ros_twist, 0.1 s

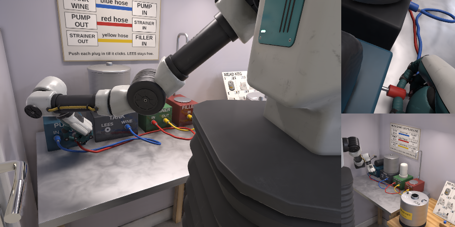R 483 -442 36, 30 -13 -94, -93 -28 -26, 3, tips 16 34 106, 19 59 108, 7 45 63, -10 43 56, -22 42 51. Base. Camera 234 284 433, -11 -93 -35, -99 9 6

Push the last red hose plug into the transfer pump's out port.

twist: {linear: {x: 0.009, y: -0.020, z: 0.000}, angular: {x: 0.00, y: 0.00, z: 0.00}}
gripper: {position: 0.000}
thumb: {thumb_x: 0.000, thumb_y: 0.000, thumb_z: 0.000}
index: {index_x: 0.000, index_y: 0.000, index_z: 0.000}
middle: {middle_x: 0.000, middle_y: 0.000, middle_z: 0.000}
ring: {ring_x: 0.000, ring_y: 0.000, ring_z: 0.000}
little: {little_x: 0.000, little_y: 0.000, little_z: 0.000}
cmd_vel: {linear: {x: 0.000, y: 0.000}, angular: {z: 0.00}}
